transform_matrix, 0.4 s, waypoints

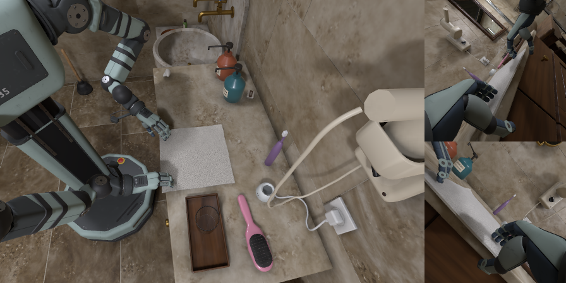R 441 86 7, 28 38 -88, 63 62 46, 48, tips 12 9 105, 18 70 105, 4 70 106, -10 70 102. L 302 228 2, 46 -4 -89, -89 -3 -46, 62, tips 13 -2 104, 17 -77 105, 3 -77 105, -10 -77 102. Camera 698 -86 737, -24 48 -84, 84 54 7
right matrix: -0.726 0.629 0.280 0.441 0.685 0.623 0.376 0.086 0.062 0.465 -0.883 0.007; gripper: 0.048; thumb: 0.012 0.009 0.105; index: 0.018 0.070 0.105; middle: 0.004 0.070 0.106; ring: -0.010 0.070 0.102
left matrix: 0.009 -0.886 0.463 0.302 -0.999 -0.029 -0.037 0.228 0.046 -0.462 -0.885 0.002; gripper: 0.062; thumb: 0.013 -0.002 0.104; index: 0.017 -0.077 0.105; middle: 0.003 -0.077 0.105; ring: -0.010 -0.077 0.102

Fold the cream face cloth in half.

right matrix: -0.726 0.628 0.279 0.441 0.685 0.624 0.377 0.086 0.063 0.465 -0.883 -0.001; index: 0.018 0.069 0.105; middle: 0.004 0.069 0.106
left matrix: 0.000 -0.886 0.464 0.303 -0.999 -0.020 -0.039 0.231 0.044 -0.463 -0.885 -0.006
